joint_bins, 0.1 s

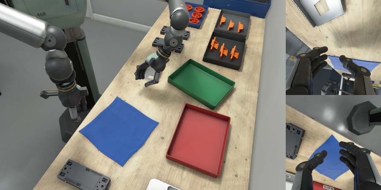R joints 118 4 -125 85 -59 31 3, 564 -18 131, -1 -1 -100, -98 21 1, 32, tips 0 -26 145, 23 24 147, 0 24 147, -23 24 147. L joints 45 72 -44 108 -80 18 -38, 444 299 73, -2 -55 -84, 94 28 -21, 31, tips 0 25 145, 23 -24 147, 0 -24 147, -23 -24 147. Torso joints 780. Camera 1077 46 775, -60 23 -77, 37 93 0

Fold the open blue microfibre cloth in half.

127 128 125 130 133 126 116 64 128 128 128 128 128 128 128 128 128 128 128 128 146 116 109 130 126 122 147 64 128 128 128 128 128 128 128 128 128 128 128 128 129
